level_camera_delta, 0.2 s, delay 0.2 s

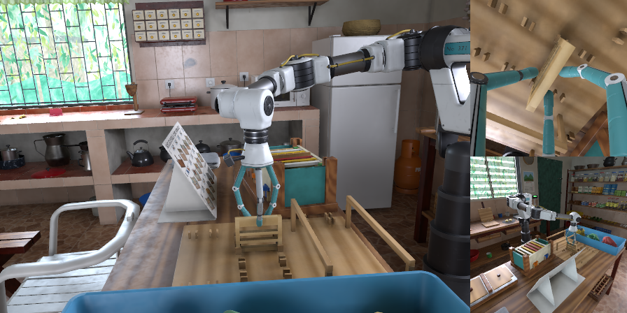R 43 391 831, 0 100 0, -5 0 100, 35, tips 0 -24 200, 21 12 200, -21 12 200. Base. Camera 496, -1 26 97, 100 4 0

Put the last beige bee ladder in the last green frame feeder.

R500500500500500500470t500516500i493496500m508496500 B500500500
